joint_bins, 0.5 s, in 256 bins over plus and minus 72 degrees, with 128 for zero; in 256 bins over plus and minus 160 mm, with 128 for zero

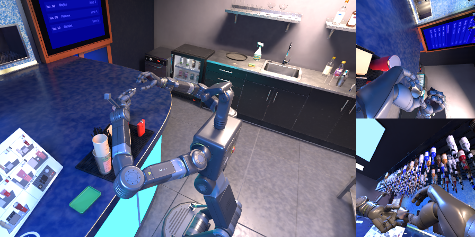R joints 90 36 -67 104 0 0 115, 456 58 415, 16 96 -22, 33 15 93, 28, tips 15 25 124, 24 68 125, 6 68 125, -10 40 66, -21 39 59. L joints 126 67 -101 110 136 -24 98, 462 135 399, 6 -97 23, -86 6 50, 31, tips 15 -23 125, 24 -69 126, 6 -70 125, -10 -42 57, -22 -41 52. Torso joints 396. Base. Camera -227 844 948, 39 -71 -59, -85 -52 7

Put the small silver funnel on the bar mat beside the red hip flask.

128 120 126 124 127 125 125 76 128 128 128 128 128 128 128 128 128 128 128 128 128 128 128 128 128 128 128 128 128 128 44 128 128 128 128 128 128 128 128 128 128 128 128 128 128 128 128 128 128 128
